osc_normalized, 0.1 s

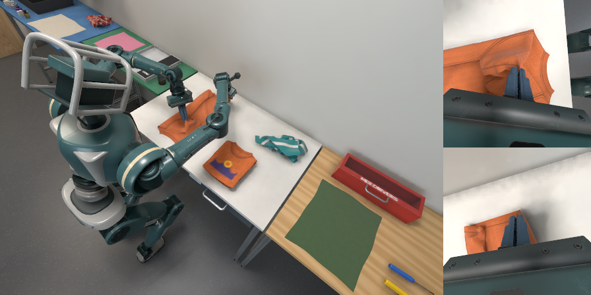R 709 -68 868, 52 10 -85, 3 -99 -10, 2. L 401 -31 890, -15 -41 -90, -94 34 0, 2. Base. Camera -128 -610 1690, 51 33 -80, 63 -77 9

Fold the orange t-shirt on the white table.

[0.001, 0.034, -0.006, 0.004, 0.000, 0.009, 1.00, -0.003, 0.058, -0.008, 0.009, -0.010, -0.023, 1.00, 0.000, 0.000, 0.000]
